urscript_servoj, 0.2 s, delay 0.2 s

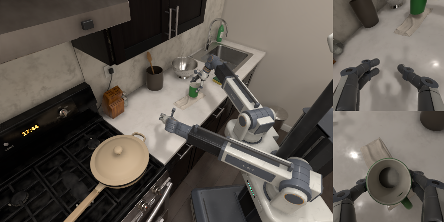R joints 80 97 108 27 -96 4, 254 -668 105, 45 8 -89, 17 -99 0, 70, tips 0 -44 145, 12 43 146, -12 43 146. L joints -37 88 145 47 -61 0, 492 -367 91, -3 -79 -61, -92 26 -30, 39, tips 0 28 145, 12 -27 147, -12 -28 147. Torso joints 665. Camera 610 447 952, -9 -71 -69, -99 11 2
servoj([1.3902, 1.6891, 0.108, 0.4769, -1.6729, 0.0671]) # right
rq_move(114) # right
set_thumb([0.000, -0.044, 0.145]) # right
set_index([0.012, 0.043, 0.146]) # right
set_middle([-0.012, 0.043, 0.146]) # right
servoj([-0.6530, 1.5370, 0.145, 0.8231, -1.0706, -0.0059]) # left
rq_move(176) # left
set_thumb([0.000, 0.028, 0.145]) # left
set_index([0.012, -0.027, 0.147]) # left
set_middle([-0.012, -0.028, 0.147]) # left
set_torso([0.665])

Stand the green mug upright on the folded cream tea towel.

servoj([1.3882, 1.6690, 0.106, 0.4706, -1.6540, 0.0588]) # right
rq_move(144) # right
set_thumb([0.000, -0.007, 0.135]) # right
set_index([0.012, 0.012, 0.140]) # right
set_middle([-0.012, 0.013, 0.141]) # right
rq_move(177) # left
set_thumb([0.000, 0.029, 0.145]) # left
set_middle([-0.012, -0.027, 0.147]) # left
